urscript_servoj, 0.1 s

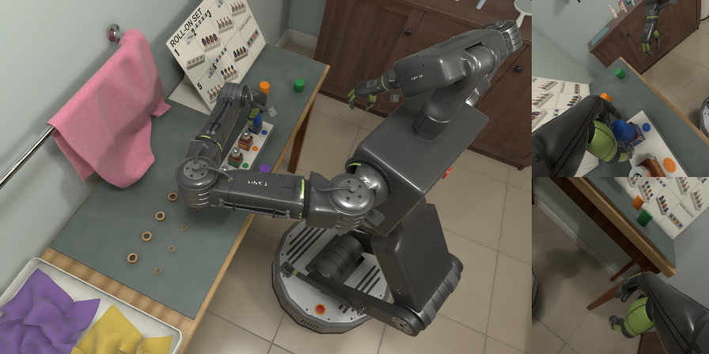R joints 31 91 -80 113 -121 8 -171, 317 -382 716, 0 0 -100, 87 49 0, 33, tips 15 23 124, 23 71 125, 6 71 125, -10 41 66, -21 39 60. L joints 87 40 -96 102 94 -46 -13, 463 51 885, 0 0 -100, -30 96 0, 34, tips 15 -13 124, 15 -80 125, 6 -43 74, -10 -40 64, -22 -39 58. Torso joints 377. Base. Camera -45 611 1836, 31 -39 -87, -71 -70 6
servoj([0.5412, 1.5865, -1.4001, 1.9680, -2.1112, 0.1449, -2.9788]) # right
rq_move(168) # right
set_thumb([0.015, 0.023, 0.124]) # right
set_index([0.023, 0.071, 0.125]) # right
set_middle([0.006, 0.071, 0.125]) # right
set_ring([-0.010, 0.041, 0.066]) # right
set_little([-0.021, 0.039, 0.060]) # right
servoj([1.5204, 0.6894, -1.6791, 1.7831, 1.6453, -0.8107, -0.2343]) # left
rq_move(165) # left
set_thumb([0.015, -0.013, 0.124]) # left
set_index([0.015, -0.080, 0.125]) # left
set_middle([0.006, -0.043, 0.074]) # left
set_ring([-0.010, -0.040, 0.064]) # left
set_little([-0.022, -0.039, 0.058]) # left
set_torso([0.377])
set_base([0.000, 0.000, 0.0000])

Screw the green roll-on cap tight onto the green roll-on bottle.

set_index([0.024, 0.070, 0.125]) # right
set_middle([0.006, 0.071, 0.126]) # right
set_ring([-0.010, 0.041, 0.065]) # right
set_little([-0.021, 0.039, 0.059]) # right
servoj([1.5263, 0.6910, -1.6739, 1.7836, 1.6518, -0.8186, -0.2352]) # left
set_thumb([0.016, -0.013, 0.124]) # left
set_index([0.015, -0.081, 0.125]) # left
set_middle([0.006, -0.044, 0.074]) # left
set_ring([-0.010, -0.040, 0.066]) # left
set_little([-0.022, -0.039, 0.060]) # left
set_base([0.000, 0.000, -0.0004])
